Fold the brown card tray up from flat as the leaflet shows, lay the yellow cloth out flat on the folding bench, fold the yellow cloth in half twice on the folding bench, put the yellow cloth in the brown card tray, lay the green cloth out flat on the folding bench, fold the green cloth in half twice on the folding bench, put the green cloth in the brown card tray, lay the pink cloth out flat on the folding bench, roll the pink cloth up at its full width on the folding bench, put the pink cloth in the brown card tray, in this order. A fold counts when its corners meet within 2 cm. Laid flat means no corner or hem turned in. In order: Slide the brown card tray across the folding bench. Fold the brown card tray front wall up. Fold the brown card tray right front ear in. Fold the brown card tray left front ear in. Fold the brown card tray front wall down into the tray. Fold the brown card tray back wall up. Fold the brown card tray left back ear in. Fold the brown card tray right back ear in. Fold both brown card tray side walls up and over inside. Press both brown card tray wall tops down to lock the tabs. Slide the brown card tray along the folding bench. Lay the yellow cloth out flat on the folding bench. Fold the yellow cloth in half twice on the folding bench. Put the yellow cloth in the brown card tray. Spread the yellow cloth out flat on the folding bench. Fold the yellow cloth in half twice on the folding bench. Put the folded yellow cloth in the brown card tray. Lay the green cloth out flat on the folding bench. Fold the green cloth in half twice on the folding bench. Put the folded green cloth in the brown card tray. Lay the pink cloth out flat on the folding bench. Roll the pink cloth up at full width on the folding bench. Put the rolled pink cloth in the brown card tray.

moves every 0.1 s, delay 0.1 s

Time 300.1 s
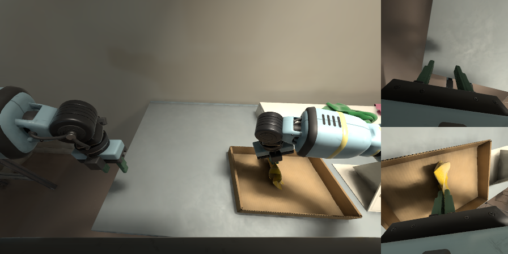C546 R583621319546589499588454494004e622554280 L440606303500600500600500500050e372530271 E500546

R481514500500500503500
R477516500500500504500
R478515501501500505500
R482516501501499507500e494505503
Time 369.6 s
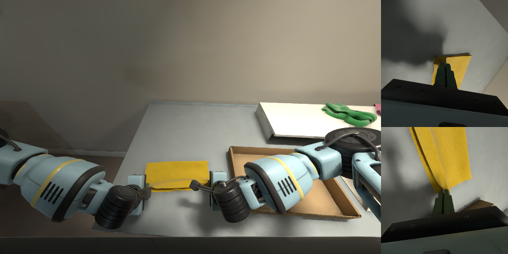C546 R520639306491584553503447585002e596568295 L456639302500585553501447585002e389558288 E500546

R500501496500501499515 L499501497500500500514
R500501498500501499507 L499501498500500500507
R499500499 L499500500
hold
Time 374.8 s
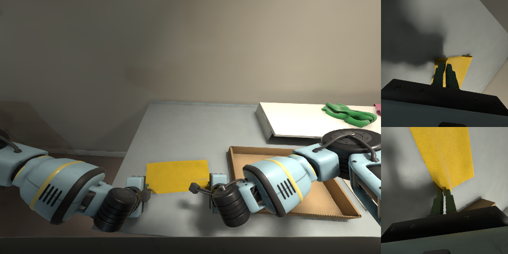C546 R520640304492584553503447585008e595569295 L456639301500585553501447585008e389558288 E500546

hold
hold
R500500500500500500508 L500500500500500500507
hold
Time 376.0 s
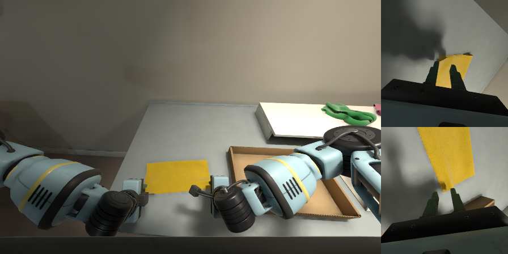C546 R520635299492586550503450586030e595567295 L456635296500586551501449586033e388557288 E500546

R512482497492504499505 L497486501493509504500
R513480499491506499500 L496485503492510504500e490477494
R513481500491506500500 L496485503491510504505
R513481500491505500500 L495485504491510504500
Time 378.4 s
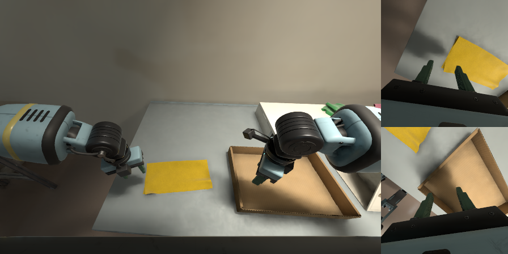C546 R557609302501600506555494584056e629548273 L449623308503600506596496528058e381534282 E500546

R515497503496506501504 L497503505497516502500
R514495503497506501500 L497500506497516502500
R513496502497506501500 L497500505497514502500
R508497502498504500500 L499500503499509501500
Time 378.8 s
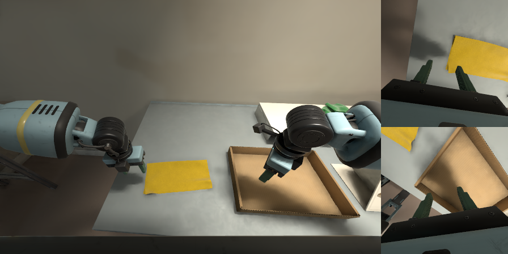C546 R564608303500600501563500578060e632547268 L447624311501600501600499505058e383534284 E500546

L500500501500503501505
R500500500
hold
L500499500500500500497
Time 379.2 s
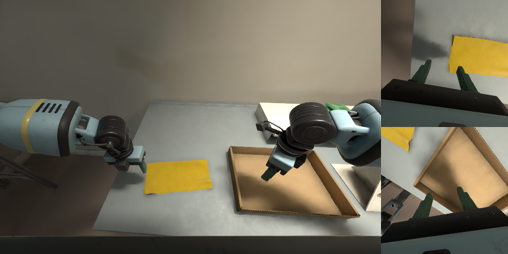C546 R565607303500600500565500576060e633546267 L447624311499600500600501499063e384534284 E500546

hold
L500500500
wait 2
L510516499500497500500
L520532499500495500496e521515520
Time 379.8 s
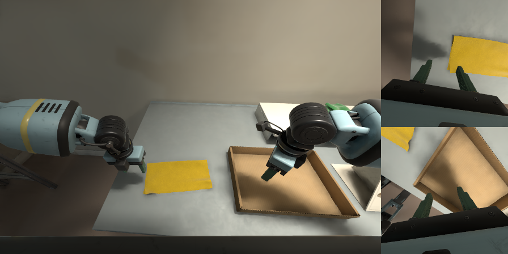C546 R565608303500600500564500576060e633546267 L447624311499600500600501499060e384534284 E500546

L524538499500495500500e526519522
L523534500500495500500
L514522500
L504515499
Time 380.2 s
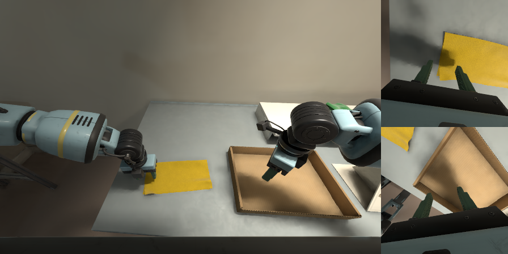C546 R565607303500600500564500576060e633546267 L457638311499600500600501507056e394541292 E500546

L500508500
L500507500e498510499
L500508500e496513498
L500508500500499500495e497512498
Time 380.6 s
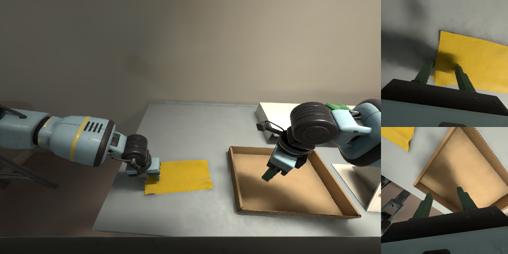C546 R565607303500600500564500576060e633546267 L458643310499600500600501507056e396546294 E500546

L501504500
L501502500500500500493
L502502500
L503503500500500500494
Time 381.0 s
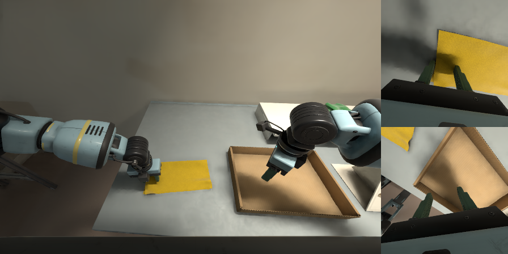C546 R565607303500600500564500576060e633546267 L458644311500600500600500508046e395549293 E500546

L503503500
L503502500500500501495
L503502500
L503502500500500501495
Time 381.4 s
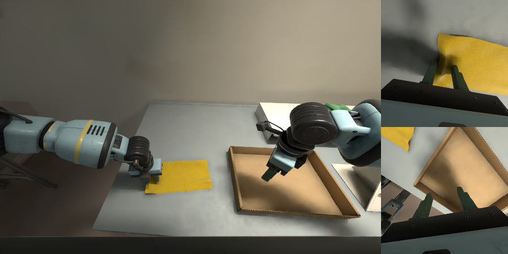C546 R565607303500600500564500576060e633546267 L460644311500600500600500508035e396549294 E500546

L503502500
L502502500500500500495
L502502500
L502502500500500501495
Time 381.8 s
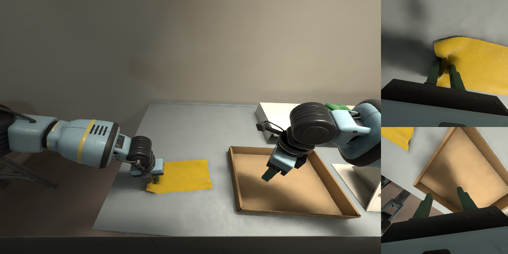C546 R565607303500600500564500576060e633546267 L461644311500600500600500508025e397549295 E500546

L503502500
L503502500499500500495
L503502500
L502502499500501500495
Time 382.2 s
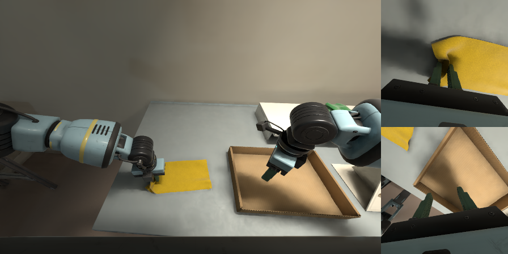C546 R565607303500600500564500576060e633546267 L462644311500600500600500508015e398549295 E500546

L502502500
L503502500500500500493
L503502500
L503502500500500500494
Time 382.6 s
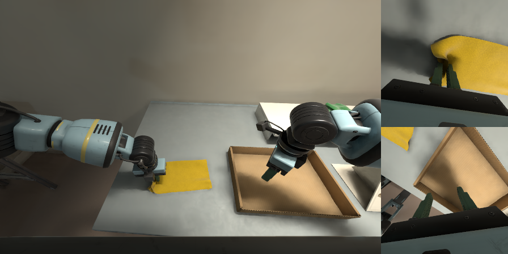C546 R565607303500600500564500576060e633546267 L463644311500600500600500508011e399550296 E500546

L503502500500500500494
L503502500500500501495
hold
hold
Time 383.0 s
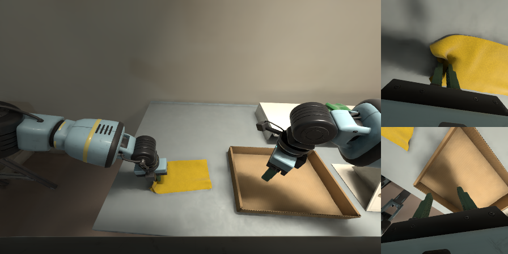C546 R565607303500600500564500576060e633546267 L465644311500600501600500508010e400550296 E500546

hold
L500501499
L501495499
L502489500
L502485501
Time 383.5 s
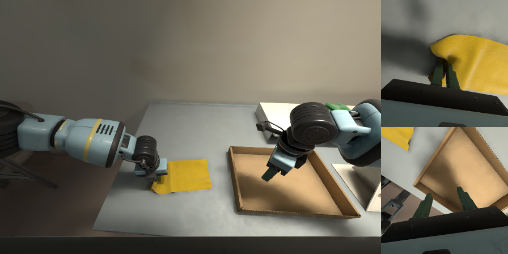C546 R565607303500600500564500576060e633546267 L465644311499600500600501508010e400549296 E500546

L502484500
L503485499
L503485500
L502485500
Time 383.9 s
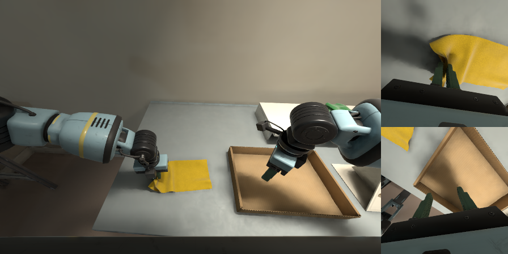C546 R565607303500600500564500576060e633546267 L466637311500600501600500508010e400546296 E500546

L502486500
L501491500
hold
hold
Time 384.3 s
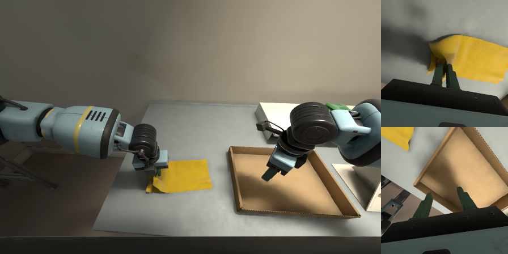C546 R565607303500600500564500576060e633546267 L467631311499600501600501508010e399542296 E500546

hold
hold
L499506500
L497512500e501504501
L496515500e500505501
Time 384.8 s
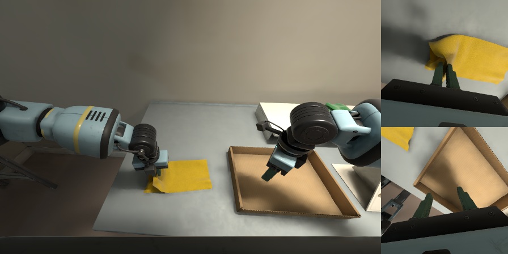C546 R565607303500600500564500576060e633546267 L467632311499600500600501508010e399543296 E500546

L496514500
L496513500
L496513500
L497514500
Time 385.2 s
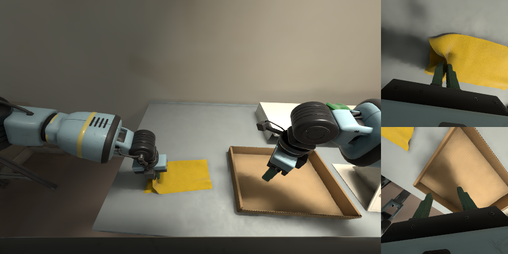C546 R565607303500600500564500576060e633546267 L465638311499600500600501508010e399545296 E500546

L497514500500500500514
L496507500
L495501500500500500504
L494499499
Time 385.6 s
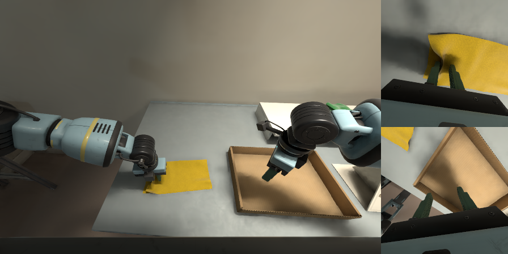C546 R565607302500600500564500576060e633546267 L463643311499600500600501508024e399549295 E500546

L495500499500500500511
L495500499
L495500500500500500518
L495500500
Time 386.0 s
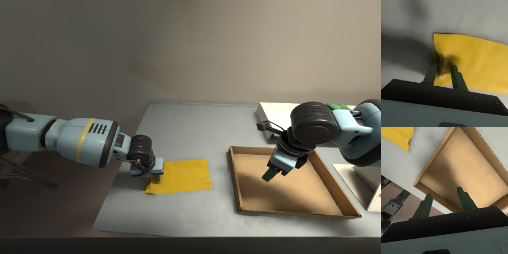C546 R565607303500600500564500576060e633546267 L461643311499600500600501508033e397548294 E500546

L495499499500500500511
L495499499
L495499500500500500503
L497497501
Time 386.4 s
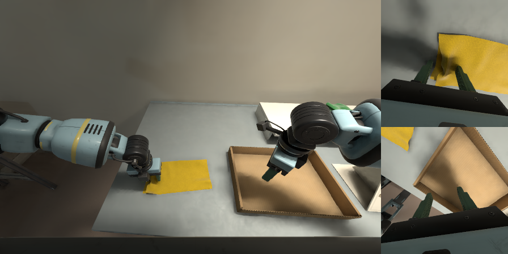C546 R565607303500600500564500576060e633546267 L459642310499600500600501508056e395548293 E500546

L500494502500500500505
L501494502
L501494502500500500504
L500494502
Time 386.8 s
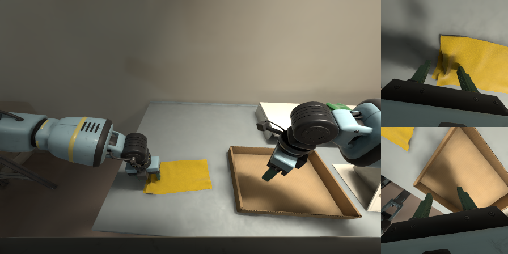C546 R565607303500600500564500576060e633546267 L458640311500600500600500508064e394547293 E500546

L500495502
L500497501
hold
hold
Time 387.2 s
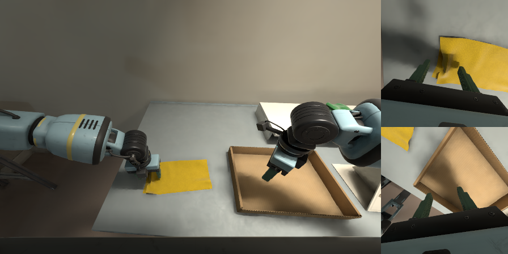C546 R565607303500600500564500576060e633546267 L458638312500600500600500508068e394546292 E500546

hold
L501503501
L502506501
L503507501
L502507501500500500504
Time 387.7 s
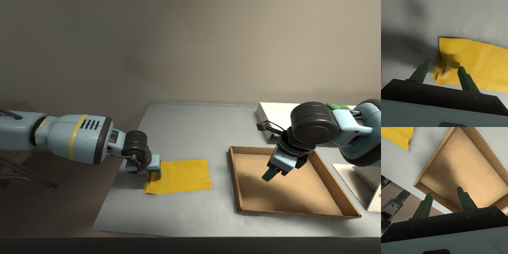C546 R565607303500600500564500576060e633546267 L459640312500600500600500508068e394546293 E500546

L502507500
L502507500500500500497e504501502
L501507501
L501506501500500500496
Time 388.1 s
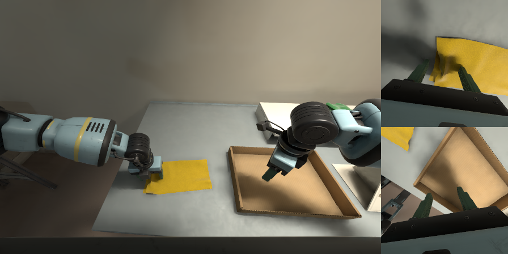C546 R565607303500600500564500576060e633546267 L460643312500600500600500508069e396548294 E500546

L502504500
L503502500500500500495
L503502500
L503502500500500500495
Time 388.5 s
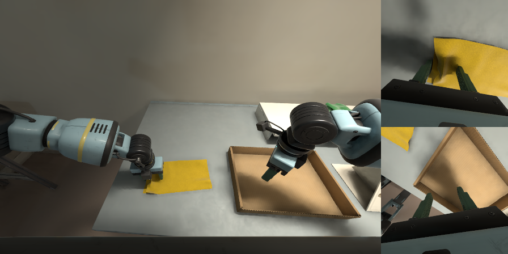C546 R565607303500600500564500576060e633546267 L461644313500600500600500508060e397549295 E500546

L503502500
L502502500500500501495
L503502500
L503502500499500501495
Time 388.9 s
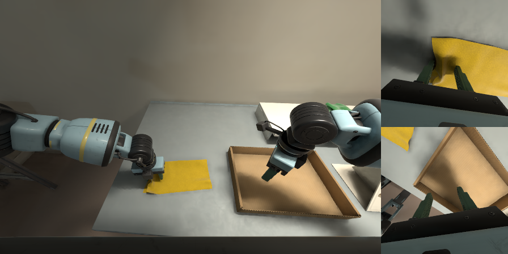C546 R565607303500600500564500576060e633546267 L462644313500600501600500508049e398549295 E500546

L503502500
L502502500500500500496
L502502500
L502502500500500501495
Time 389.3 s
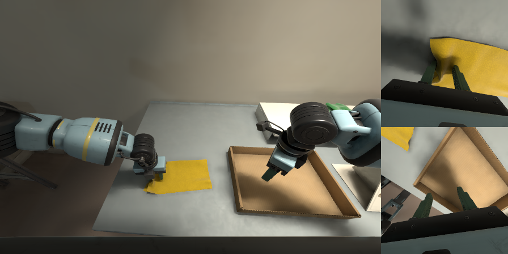C546 R565607303500600500564500576060e633546267 L463644313500600500600500508040e399549296 E500546

L503502500
L502502500
L502502501
hold
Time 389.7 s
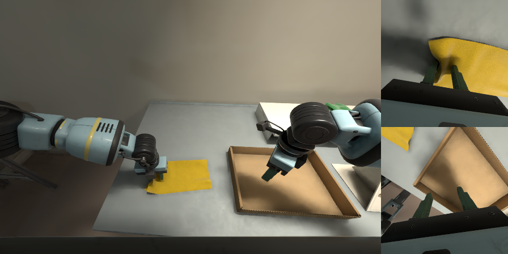C546 R565607303500600500564500576060e633546267 L464644313500600500600500508034e400550296 E500546

hold
L500502500
L500502500500500500495
L501502500
L502502500500500500490
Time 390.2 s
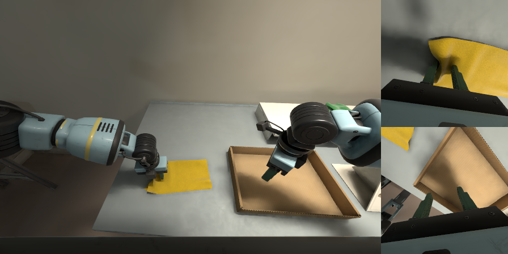C546 R565607303500600500564500576060e633546267 L464644313500600500600500508030e400550296 E500546

L502502500
L503502500500500500495
L503502500
L503502500500500500494
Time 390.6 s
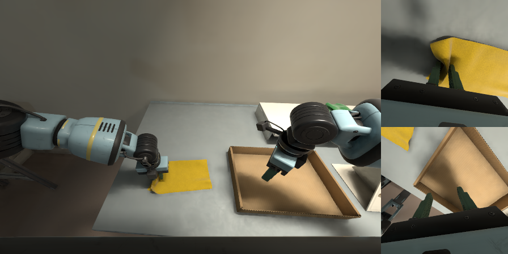C546 R565607303500600500564500576060e633546267 L466644313500600500600500507020e401550297 E500546

L503502500
L503502500500500500495
L503503500
L504503500500500500493
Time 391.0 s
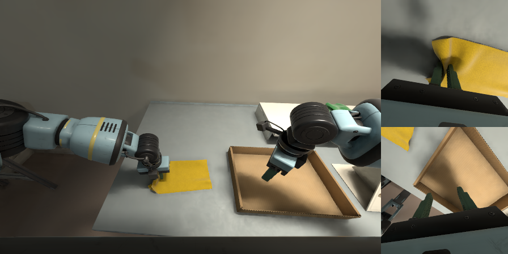C546 R565607303500600500564500576060e633546267 L467644314500600500600500508013e402550297 E500546

hold
L503502500499500500495
L503502500
L503502500500500500500
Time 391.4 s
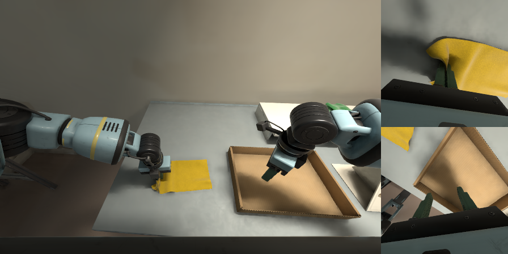C546 R565607303500600500564500576060e633546267 L468644314500600500600500508003e403550297 E500546

hold
hold
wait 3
L502496499
L504490499
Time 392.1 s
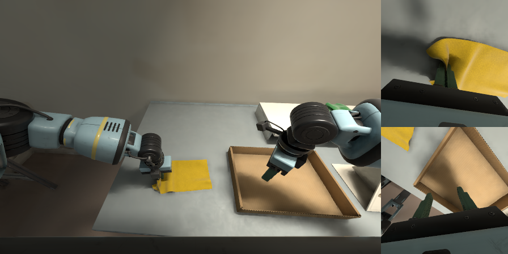C546 R565607303500600500564500576060e633546267 L468644314500600500600500508003e404550298 E500546

L504486500
L504485500
L504485501
L503486500
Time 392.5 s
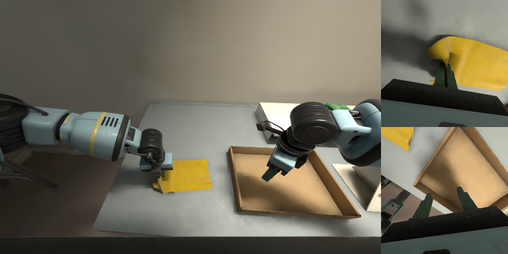C546 R565607303500600500564500576060e633546267 L470638314500600500600500508003e404547298 E500546

L503486500
L503487500e502490501
L502493500
hold
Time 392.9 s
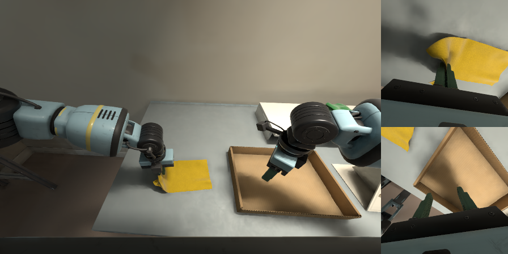C546 R565607302500600500564500576060e633546267 L472632313500600500600500508003e404543298 E500546

hold
L500500500
L501499500
L506495501
L512491502
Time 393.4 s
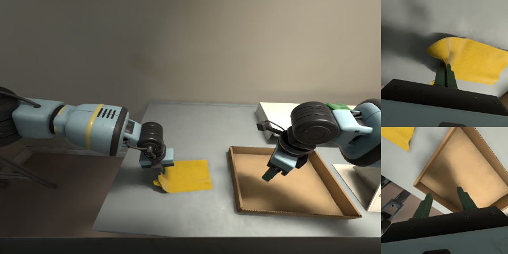C546 R565607302500600500564500576060e633546267 L472631313500600500600500508003e404543298 E500546

L515489502
L516489501
L517492500
L518495500
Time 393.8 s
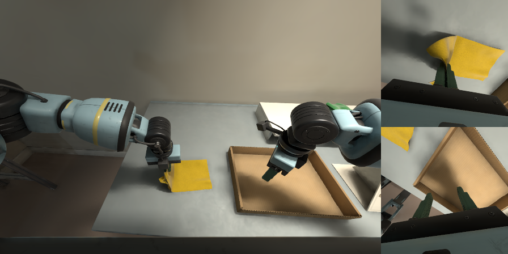C546 R565607302500600500564500576060e633546267 L479627314500600500600500508003e409541299 E500546

L519497501
L520497502
L520500502
L519505501
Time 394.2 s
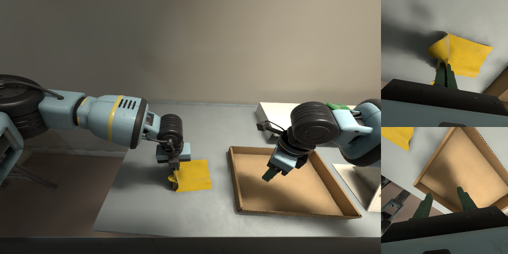C546 R565607302500600500564500576060e633546267 L487625315500600500600500508003e416541302 E500546

L519507501
L519506501e520503503
L517508501
L514511502
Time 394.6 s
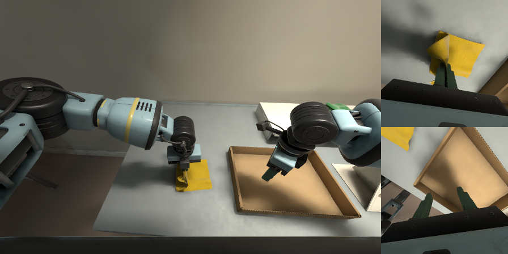C546 R565607303500600500564500576060e633546267 L496628315500600500600500508003e425544304 E500546

L513514501
L513512501
L509511501
L505508500
